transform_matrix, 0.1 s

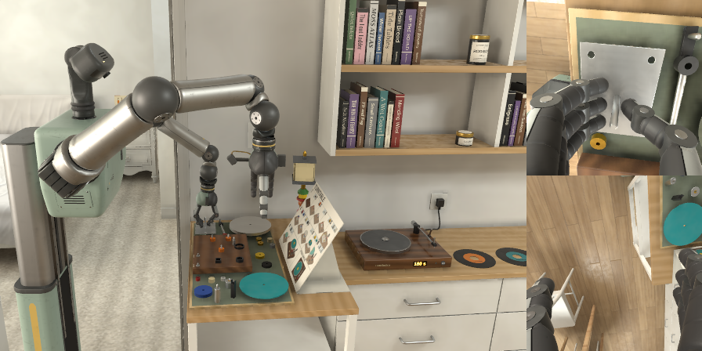R 571 -198 453, 0 0 -100, 0 100 0, 126, tips 0 -75 145, 23 74 147, 0 74 147, -23 74 147. L 353 581 49, -8 -1 -100, 99 8 -8, 14, tips 0 17 145, 23 -15 146, 0 -15 147, -23 -15 146. Base. Camera 519 -1475 954, 4 95 -32, 100 -3 2
right matrix: -1.000 0.001 -0.002 0.571 0.001 1.000 -0.002 -0.198 0.002 -0.002 -1.000 0.453; gripper: 0.126; thumb: 0.000 -0.075 0.145; index: 0.023 0.074 0.147; middle: 0.000 0.074 0.147; ring: -0.023 0.074 0.147
left matrix: -0.079 0.993 -0.083 0.353 0.997 0.078 -0.010 0.581 -0.003 -0.083 -0.997 0.049; gripper: 0.014; thumb: 0.000 0.017 0.145; index: 0.023 -0.015 0.146; middle: 0.000 -0.015 0.147; ring: -0.023 -0.015 0.146
base: 0.000 0.000 0.000

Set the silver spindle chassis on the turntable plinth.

right matrix: -1.000 0.001 -0.002 0.571 0.001 1.000 -0.001 -0.198 0.002 -0.001 -1.000 0.453
left matrix: -0.079 0.993 -0.082 0.353 0.997 0.078 -0.010 0.581 -0.004 -0.083 -0.997 0.049; gripper: 0.005; thumb: 0.000 0.012 0.145; index: 0.023 -0.011 0.146; middle: 0.000 -0.011 0.147; ring: -0.023 -0.012 0.146
